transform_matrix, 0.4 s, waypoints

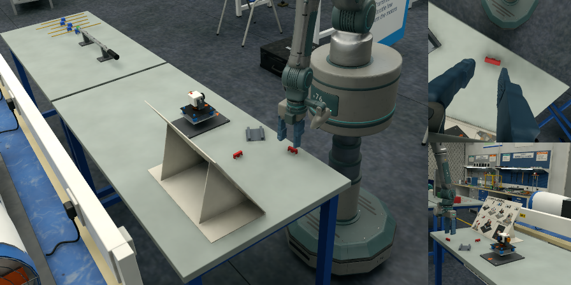R 426 138 55, 0 0 -100, -22 98 0, 47. Base. Camera 1262 1043 915, -41 -72 -56, -83 55 -9
matrix: -0.976 -0.219 0.002 0.426 -0.219 0.976 -0.004 0.138 -0.001 -0.005 -1.000 0.055; gripper: 0.047
base: 0.000 0.000 0.000

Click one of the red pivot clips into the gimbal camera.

matrix: -0.974 -0.228 -0.001 0.425 -0.228 0.974 0.003 0.138 0.001 0.003 -1.000 0.017
